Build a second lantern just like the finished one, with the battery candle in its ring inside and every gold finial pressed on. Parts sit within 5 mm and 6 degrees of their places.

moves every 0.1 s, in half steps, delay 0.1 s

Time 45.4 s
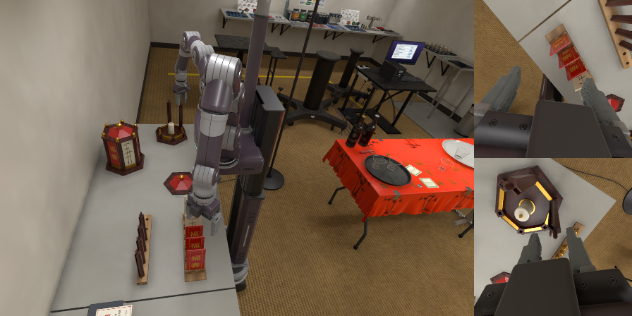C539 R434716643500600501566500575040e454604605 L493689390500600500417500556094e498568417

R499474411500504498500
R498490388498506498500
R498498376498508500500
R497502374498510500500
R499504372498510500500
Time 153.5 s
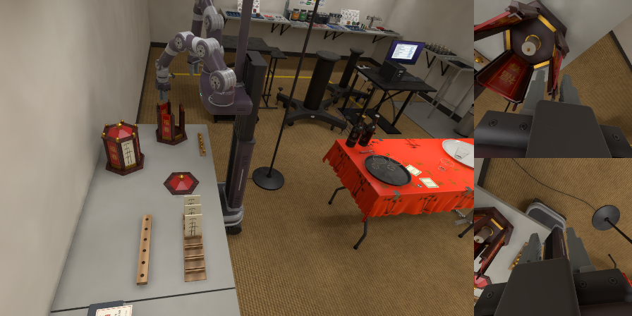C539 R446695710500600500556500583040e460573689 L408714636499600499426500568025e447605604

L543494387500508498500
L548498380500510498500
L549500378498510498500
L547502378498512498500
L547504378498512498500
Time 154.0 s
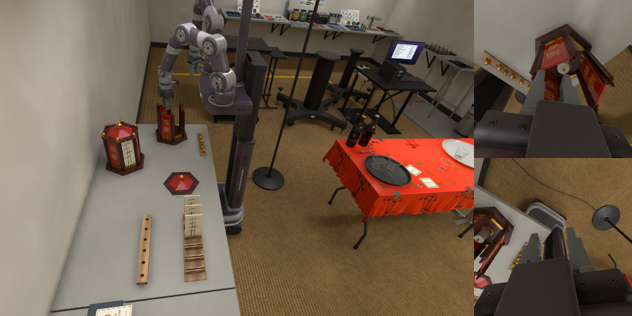C539 R446695710500600500556500583040e460573689 L420712606500600500432500574025e451593588

L547506378498512500500
L547510378498514500500
L547512378498514498500
L549514378498514498500
L549514378498514500500
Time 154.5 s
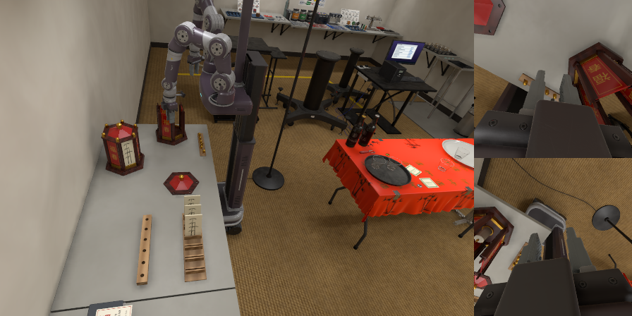C539 R446695710500600500556500583040e460573689 L432715574500600501442499582025e452590569

L547514378496516501500
Re500500502 L549514378496516501500e520510415
L549514378498514498500
L547512378498514498500
L547512378498518500500
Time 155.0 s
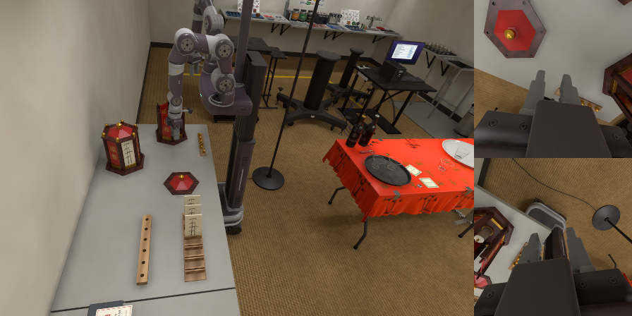C539 R446695710500600500556500583040e460573689 L446719539500600500455500589025e455593543

L546510381500516500500
L543508379500514500500
L543506375498514500500
L544506373498512498500
L544508373498512498500
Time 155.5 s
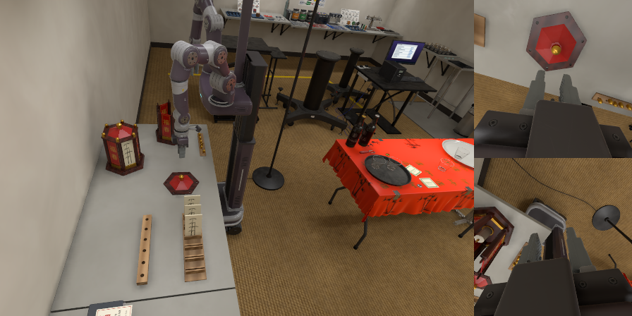C539 R446695710500600500556500583040e460573689 L458723511499600502467498594025e462596512

L542508373496512499500
L544508373496512499500
L542506373498510500500
L543506375500510502500
L543512387498508500500
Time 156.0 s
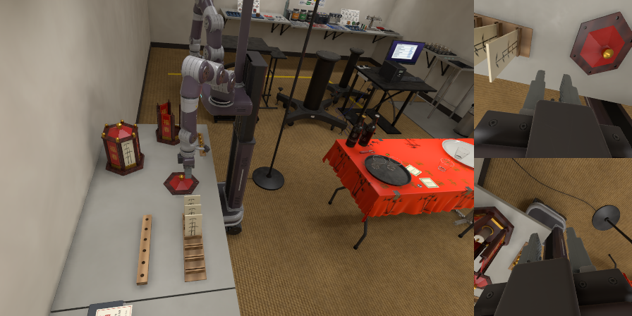C539 R446695710500600500556500583040e460573689 L469726478499600501477499597025e477602495

L539516409498506498500
L528518435498504498500
L517516462
L507508484
hold
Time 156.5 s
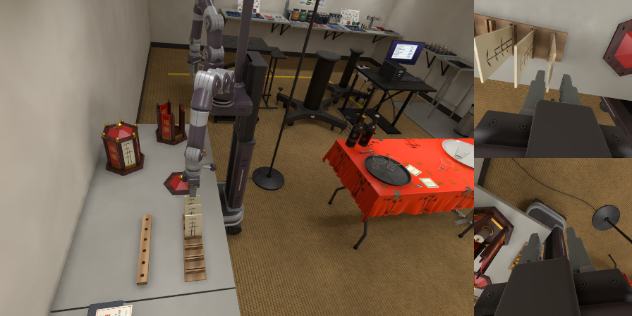C539 R446695710500600500556500583040e460573689 L477730460500600501481499598025e483610490

hold
hold
hold
L502500500500502500500
hold
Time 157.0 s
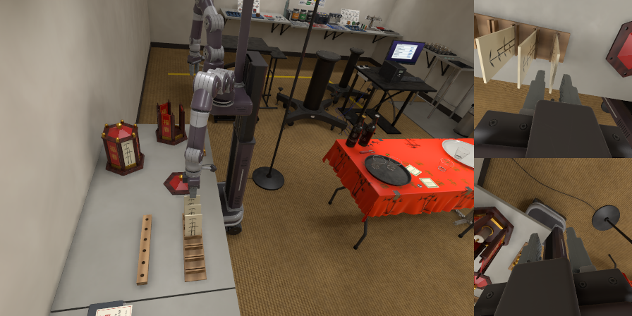C539 R446695710500600500556500583040e460573689 L477730460500600500481500598025e483610490

L500498502
L498502502
L498514502
L500530502
L500544500
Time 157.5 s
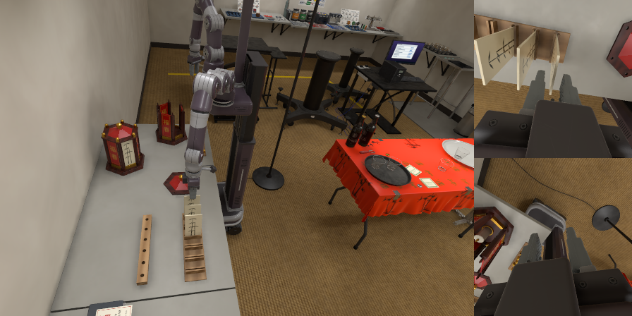C539 R446695710500600500556500583040e460573689 L477733460500600500482500598025e483613489

L498548502
L498538502
L500522502
L500508502
hold
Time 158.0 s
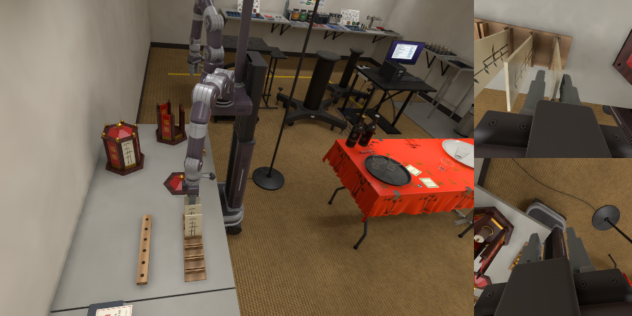C539 R446695710500600500556500583040e460573689 L477743460500600500482500598025e482621487

hold
L500498502500500500474
hold
hold
hold
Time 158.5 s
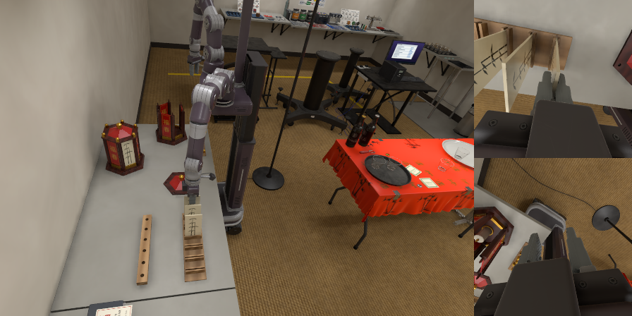C539 R446695710500600500556500583040e460573689 L477743460500600500482500598007e482621487

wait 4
L500498502
hold
hold
L499480504
L499462506
L497448515
L493440528
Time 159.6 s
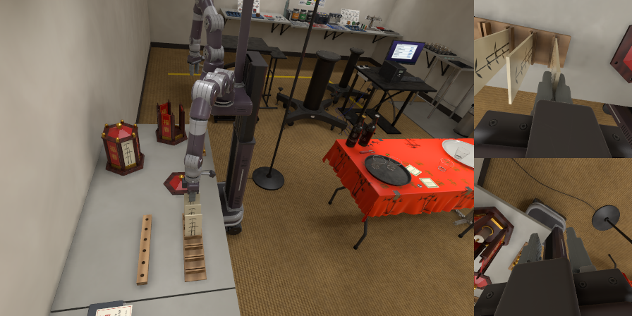C539 R446695710500600500556500583040e460573689 L476736462500600499482500598008e482614489

L483442558500502500500
L472450587500504500500
L466454605502504500500
L463456611502506500500
L461458614502506500500
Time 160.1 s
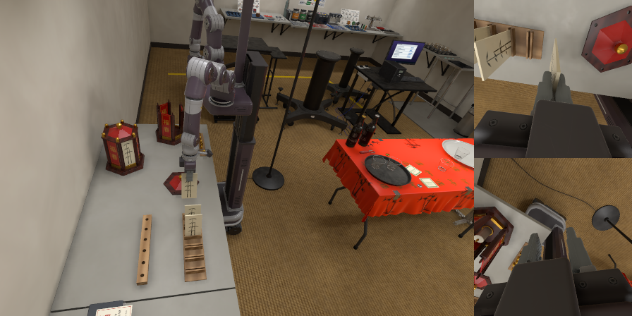C539 R446695710500600500556500583040e460573689 L469722484500600499485501599007e474596499

L461458614502506500500
L461460612502506500500
L459460612502506500500
Re500500502 L457458613502508500500e452458589
L457458613502508500500
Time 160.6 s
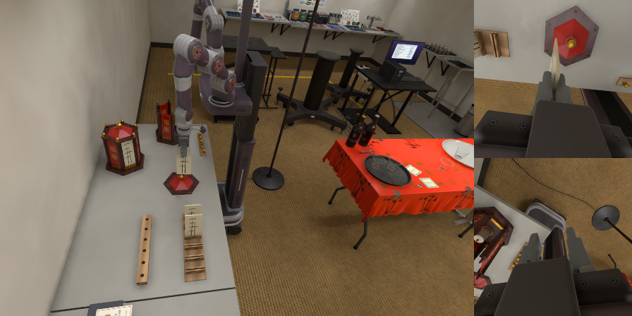C539 R446695710500600500556500583040e460573689 L457711514500600499491501600007e460584519

L459458612502508500500
L457456611502508502500
L456456609504508501500
L456454609504508501500
L456452609504508501500
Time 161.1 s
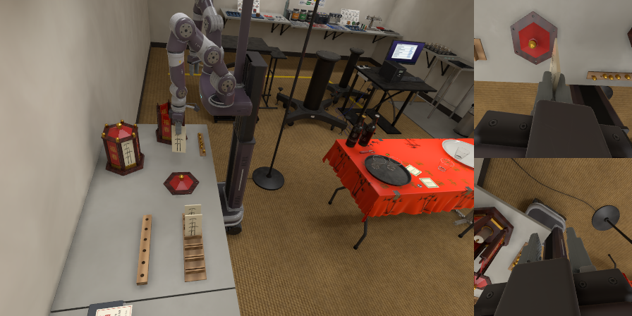C539 R446695710500600500556500583040e460573689 L446701545500600499498501600007e453574548

L454448609502508500500
L459448612502510498500
L455452613502510500500
L464458615504508499500
L466458615504508501500
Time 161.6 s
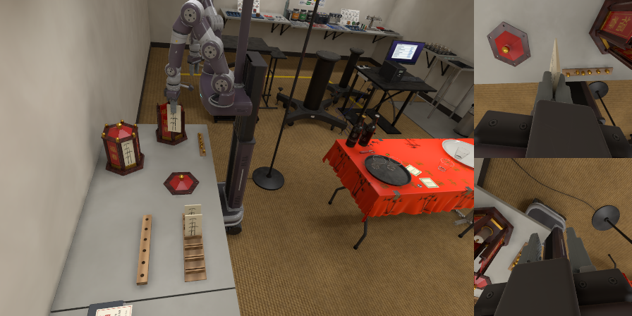C539 R446695710500600500556500583040e460573689 L435688575500600498506502600007e461566571

L466458615504508501500
L468462614504508499500
L470472618504508499500
L473482622504508499500
L478492625504506499500
